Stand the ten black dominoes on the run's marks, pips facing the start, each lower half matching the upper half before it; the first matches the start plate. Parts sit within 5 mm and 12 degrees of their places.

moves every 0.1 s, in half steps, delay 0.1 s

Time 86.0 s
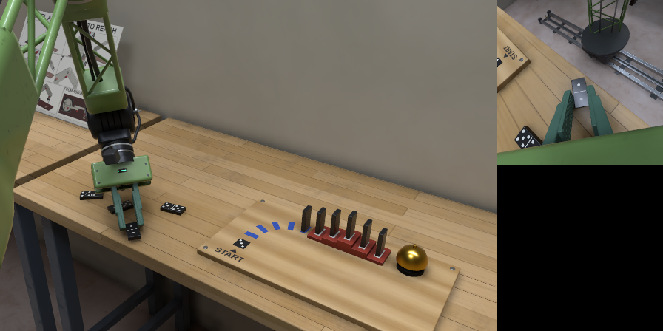C528 R453640449526571435407500463023e441496430

R500466500
R500476500
hold
R500496500
hold
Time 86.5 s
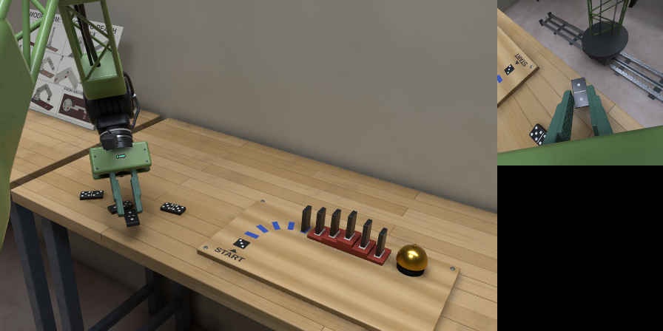C528 R453634449526571435407500463023e441492427

hold
R506498500501504496500
R514496502506508489500
R534492505515516473500
R553488506524524457500
R567486507531532449500
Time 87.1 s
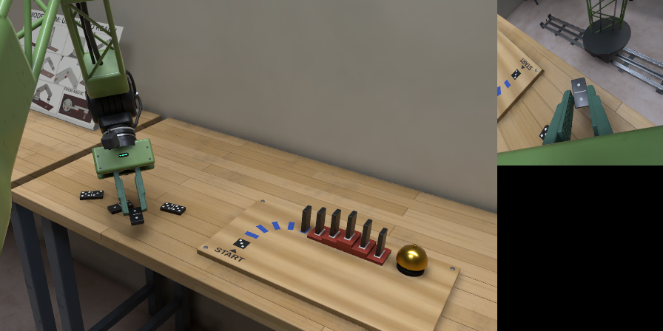C528 R457633450529571436405511470023e442491427

R571484508534534446500
R570484510538534447500
R570484510541536450500
R572484510542536453500
R572484510544534453500
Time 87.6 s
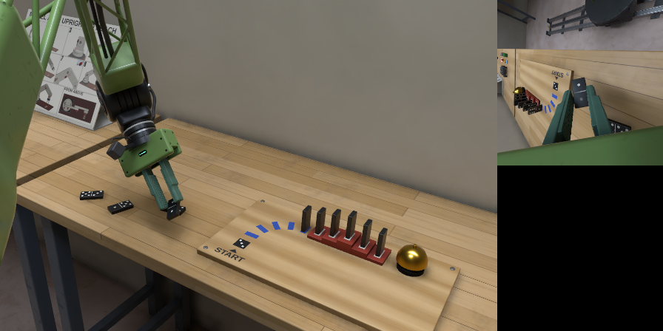C528 R478628452547572449422561516023e450484423

R570486512547534456500
R568488511549534459500
R568490509549536463500
R568494511551534466500
R570496510552534468500
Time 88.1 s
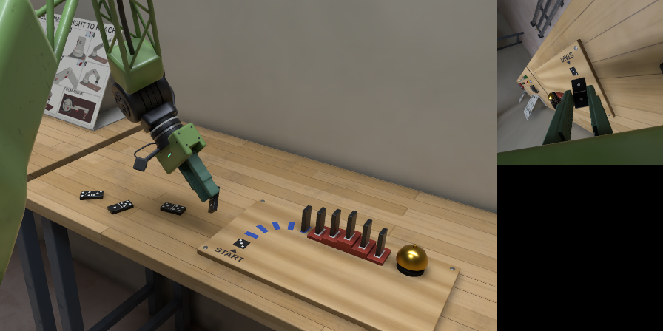C528 R496625455560571463462565565023e457480420

R568500511553534471500
R568502511557534474500
R568504509555534478500
R568508509556534482500
R569512507553532485500
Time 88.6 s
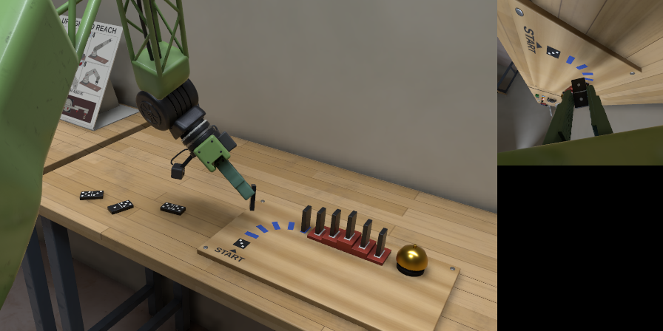C528 R515626458568570478502528596023e468479418

R567522500541524490500
R562530496525516493500
R543532497511508497500
R524528497504502499500
R509522497
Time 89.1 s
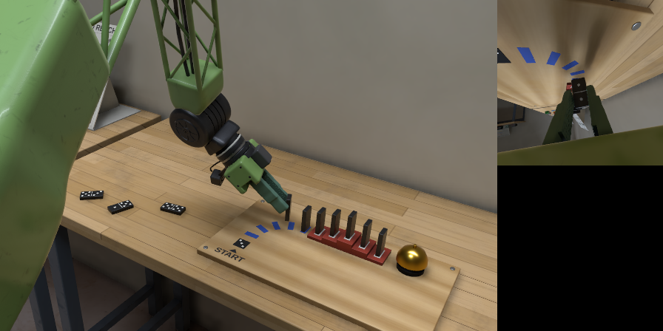C528 R530633458569571486519501598023e478483420

R504514499
R500506500
hold
hold
R500500500
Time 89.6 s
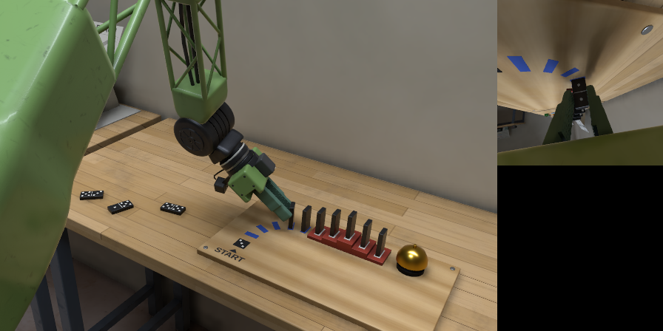C528 R531635457569571486519501598023e478485421

hold
hold
R500500500500500500519
hold
hold
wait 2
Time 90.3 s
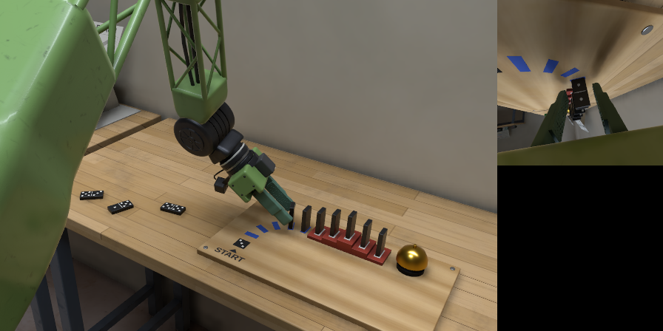C528 R531635457569571486519501598043e478485421

hold
R498498499
R494494500
R484482503
R470472507500498500500
R443468514499494502500
R419472518498486506500
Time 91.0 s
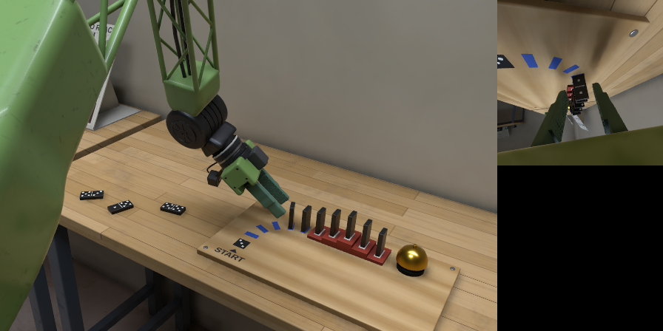C528 R524630459569571487517501599043e473480419

R396486524498478508500
R385502527499470510500
R378514529498466512500
R376514526498464514500
R376512526498464514500
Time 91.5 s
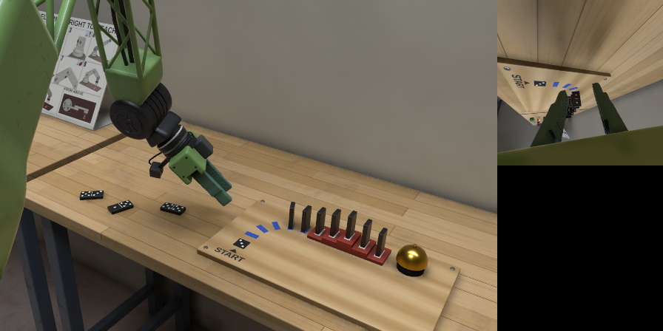C528 R497630465565576502493503600043e457476417

R376512526498462514500
R377514524498462514500
R376512522498462514500
R380512523498464514500
R387510519498466512500
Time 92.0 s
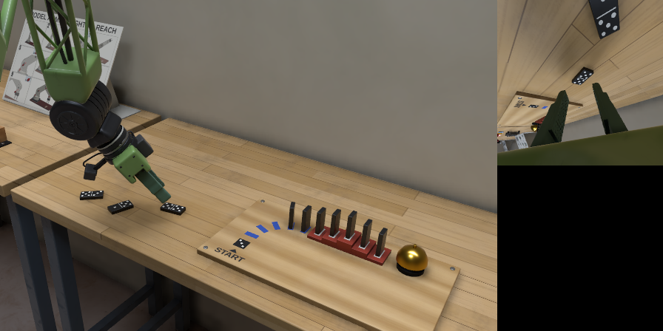C528 R463633472551584521458503591043e437474415

R407508515499472510500
R432506510498480508500
R458504506498488506500
R474504502499492504500
R487502502
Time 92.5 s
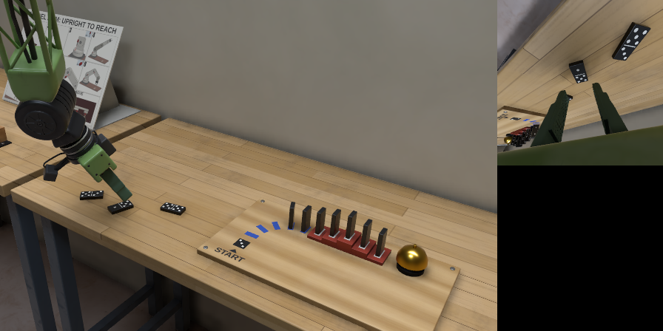C528 R443635475540587529441501581043e426473413

R493500502501498503500
hold
hold
hold
R503516499498500499491
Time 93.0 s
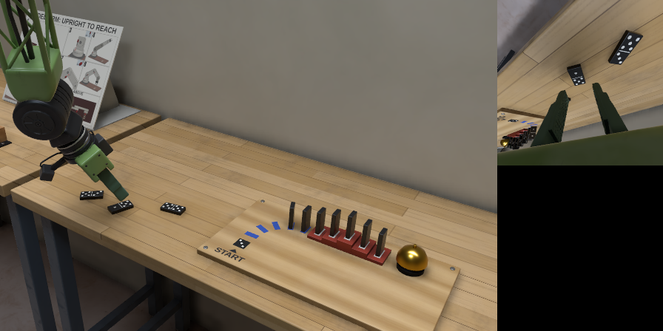C528 R442635475539587529440500580043e426473413

R503528499
R500534500
R500530500
R500524500
R500520500
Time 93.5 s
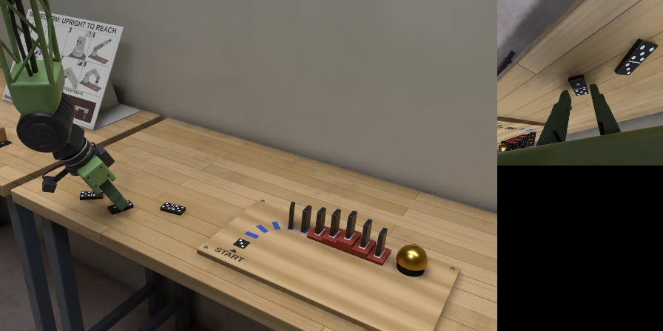C528 R443643475539588529440501580034e425479417

R500508500
R500504500
hold
R500500500500498500481
hold
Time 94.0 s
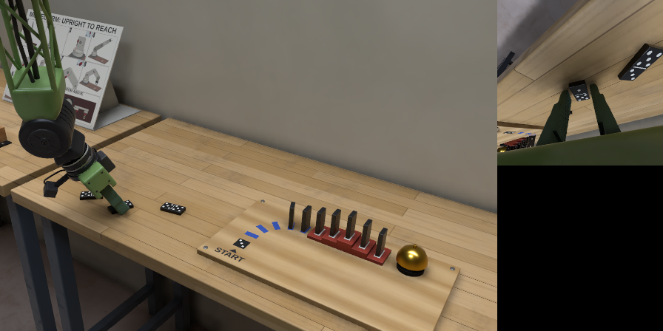C528 R443644475539588529440500580032e425480418

R500500500
hold
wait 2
R500496500
R500488500
R500476500
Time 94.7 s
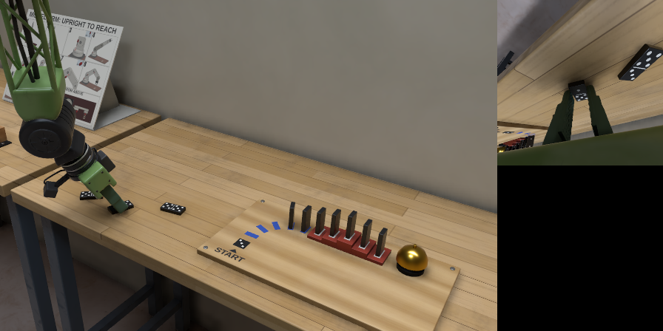C528 R443643475539588529439501580023e425479417

R500466500
R500464500
R500472500
R500482500
hold
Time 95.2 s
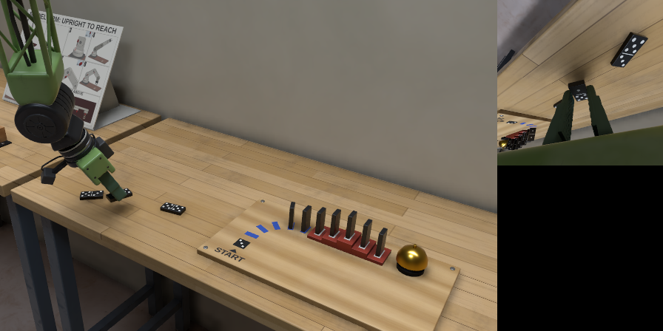C528 R443636475539588529439500579023e426473413

hold
hold
hold
R504498499499496497500
R516496497494490492500
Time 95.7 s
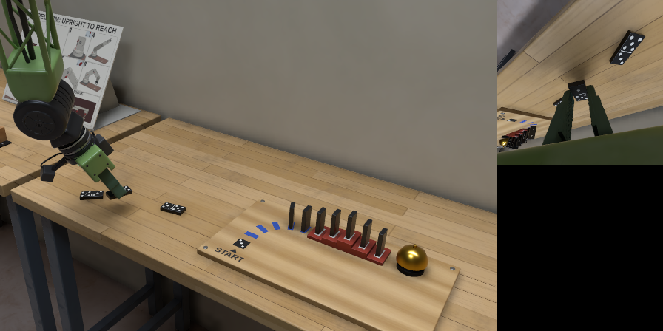C528 R443635475539587529438501579023e426473413

R536492492485474481500
R556490488476456471500
R570486484469446465500
R576482484465442459500
R576482484461442458500
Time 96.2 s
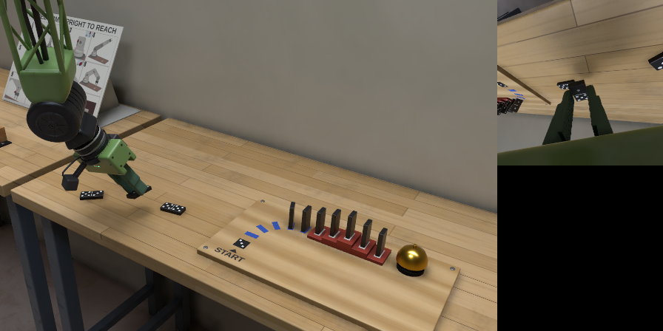C528 R458632472550582527418535545023e432472413

R575484482458444460500
R577484482456444461500
R577484482454446460500
R575484482451448462500
R575486482447448460500
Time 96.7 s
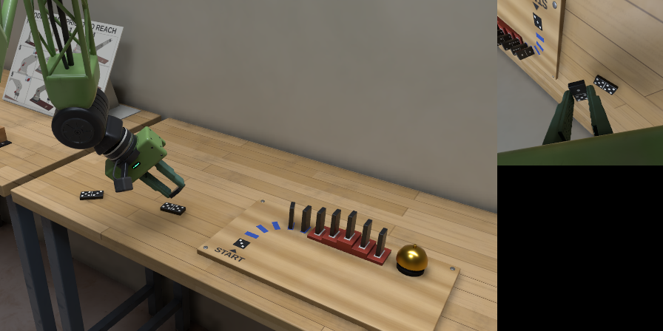C528 R478628467565572525431569479023e440472414

R575490482445450462500
R573494481444452464500
R573496481442454465500
R573496481442454465500
R571500482439456466500
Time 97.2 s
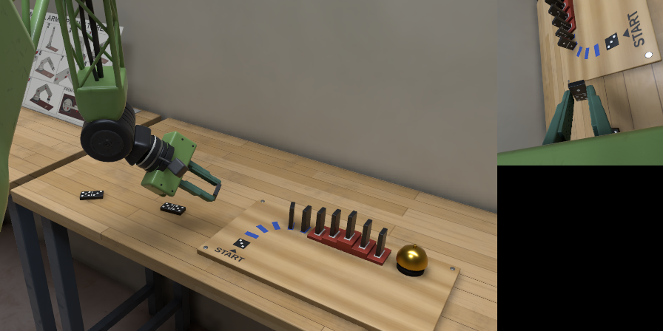C528 R499626462576561521477557421023e450476417

R571502481437458466500
R573506481435460467500
R576510484438464470500
R572518491453474477500
R563530499471484485500
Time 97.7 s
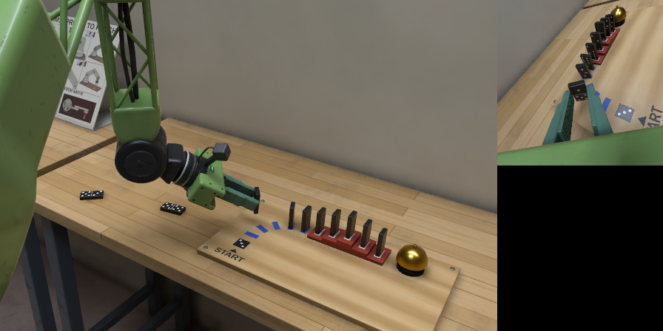C528 R516627457584551519515510402023e460481421

R543532503487492494500
R522528503
R508520502500498500500
R504514501
R501506498
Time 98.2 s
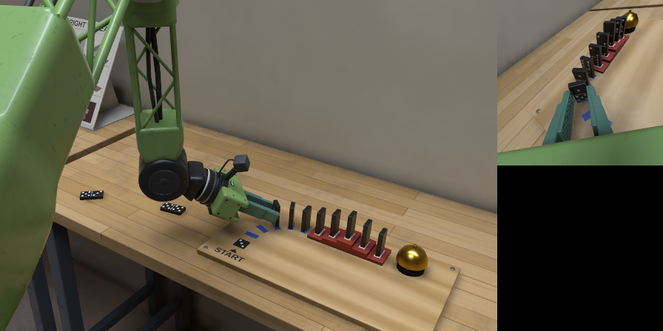C528 R525635458585548519521501402023e468490425

hold
hold
hold
R500500500500500500519
hold
hold
